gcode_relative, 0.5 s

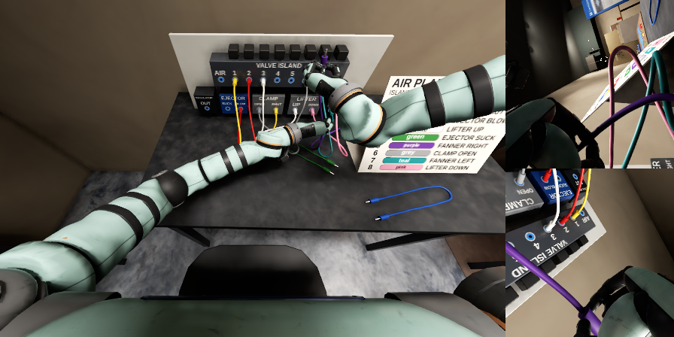R 557 -170 310, 95 -25 17, 26 97 0, 4, tips 14 27 90, 15 48 92, 6 38 53. L 527 -224 150, 78 -56 -26, 37 76 -53, 0, tips 15 -35 90, 16 -40 91, 6 -37 55. Base. Head 0 52. Camera 122 -1 523, 53 0 -85, 0 -100 0

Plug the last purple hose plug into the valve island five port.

T1 G91 G1 X5.2 Y2.5 Z-1.4 A0.7 B2.5 C1.0 S0.0
T2 G91 G1 X0.4 Y1.9 Z-1.0 A-0.5 B0.6 C0.0 S0.4
T2 M100 (thumb) -1.2 6.4 6.0
T2 M100 (index) -2.2 -8.5 8.0
T2 M100 (middle) -1.0 0.0 4.2
